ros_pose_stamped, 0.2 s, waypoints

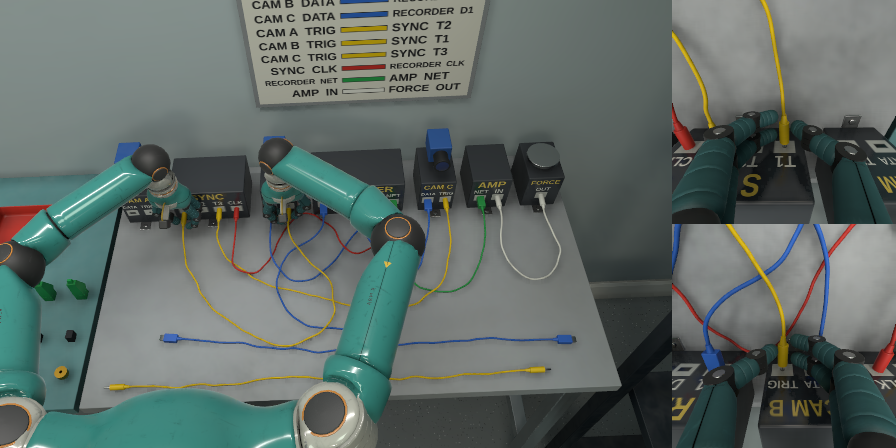R 640 -139 827, 14 1 -99, -6 100 0, 13, tips 0 -15 146, 12 15 146, -12 15 147. L 639 99 828, 14 -1 -99, 7 100 0, 14, tips 0 16 145, 12 -14 146, -12 -15 146. Base. Camera -166 -252 1913, 58 0 -81, -4 -100 -3
right_pose: {position: {x: 0.6399, y: -0.1387, z: 0.8272}, orientation: {x: -0.029, y: 0.997, z: 0.003, w: 0.069}}
right_gripper: {position: 0.0132}
right_thumb: {thumb_x: 0.0000, thumb_y: -0.0154, thumb_z: 0.1456}
right_index: {index_x: 0.0115, index_y: 0.0150, index_z: 0.1464}
right_middle: {middle_x: -0.0115, middle_y: 0.0147, middle_z: 0.1467}
left_pose: {position: {x: 0.6389, y: 0.0993, z: 0.8277}, orientation: {x: 0.033, y: 0.997, z: -0.001, w: 0.070}}
left_gripper: {position: 0.0136}
left_thumb: {thumb_x: 0.0000, thumb_y: 0.0161, thumb_z: 0.1451}
left_index: {index_x: 0.0115, index_y: -0.0144, index_z: 0.1461}
left_middle: {middle_x: -0.0115, middle_y: -0.0149, middle_z: 0.1464}
base: {forward: 0.0000, left: 0.0000, turn_left: 0.000}

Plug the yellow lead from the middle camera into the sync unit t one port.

right_pose: {position: {x: 0.6403, y: -0.1390, z: 0.8266}, orientation: {x: -0.029, y: 0.997, z: 0.002, w: 0.069}}
right_gripper: {position: 0.0052}
right_thumb: {thumb_x: 0.0000, thumb_y: -0.0104, thumb_z: 0.1456}
right_index: {index_x: 0.0115, index_y: 0.0110, index_z: 0.1464}
right_middle: {middle_x: -0.0115, middle_y: 0.0097, middle_z: 0.1467}
left_pose: {position: {x: 0.6391, y: 0.0997, z: 0.8277}, orientation: {x: 0.033, y: 0.997, z: -0.002, w: 0.069}}
left_gripper: {position: 0.0068}
left_thumb: {thumb_x: 0.0000, thumb_y: 0.0121, thumb_z: 0.1451}
left_index: {index_x: 0.0115, index_y: -0.0104, index_z: 0.1461}
left_middle: {middle_x: -0.0115, middle_y: -0.0099, middle_z: 0.1464}
base: {forward: 0.0000, left: -0.0001, turn_left: 0.000}
